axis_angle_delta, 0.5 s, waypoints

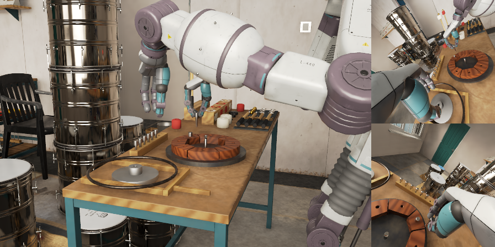R 535 8 132, 1 0 -100, 100 2 1, 3, tips 21 44 153, 34 69 155, 9 65 154. L 520 401 215, 0 -1 -100, -64 76 0, 50, tips 21 -23 153, 29 -93 154, 6 -93 154. Camera 103 1283 390, 34 -91 -22, -94 -35 1

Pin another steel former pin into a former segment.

right position: -5.2 -0.4 -1.9; rotation: -0.37 0.92 0.12 0.4; gripper: 0.0; thumb: 0.0 0.9 -0.2; index: -0.2 -0.7 -0.2; middle: 0.0 -0.2 0.0
left position: 0.0 0.0 0.0; gripper: 5.0; thumb: 0.0 0.0 0.0; index: 0.0 0.1 0.0; middle: 0.0 0.0 0.0
